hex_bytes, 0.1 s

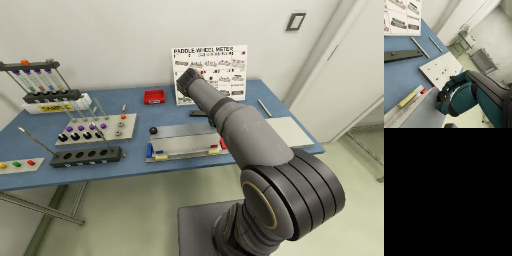R 97 390 387, 0 100 0, 98 0 19, 25, tips 14 20 104, 20 58 106, 6 57 106. Base. Head -7 47. Camera 529, 0 73 68, 100 0 0

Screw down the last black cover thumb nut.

8008008008057FE562A718047E78028028138017FF812804800800800800800
